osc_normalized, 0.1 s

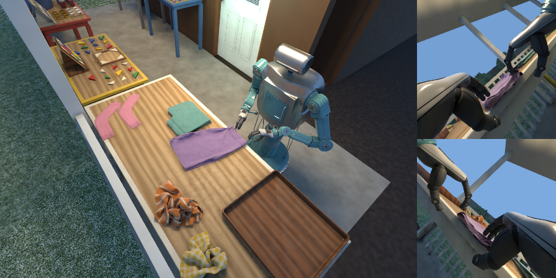R 416 -68 813, 62 30 -72, 65 31 69, 48, tips 15 15 124, 21 78 125, 4 78 125. L 417 72 821, 61 -33 -72, -63 34 -69, 48, tips 15 -15 124, 21 -78 125, 4 -78 126. Base. Camera 1275 623 1970, -41 -49 -77, -80 60 4

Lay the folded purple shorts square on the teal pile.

[0.000, 0.000, 0.000, 0.010, 0.000, 0.000, 0.00, 0.000, 0.000, 0.000, 0.000, 0.000, 0.000, 0.000, 0.000, 0.000, 0.004, 0.001, -0.002, -0.005, 0.002, 0.007, 0.00, 0.000, 0.000, 0.000, 0.000, 0.000, 0.000, 0.000, 0.000, 0.000, 0.000, 0.000, 0.000]
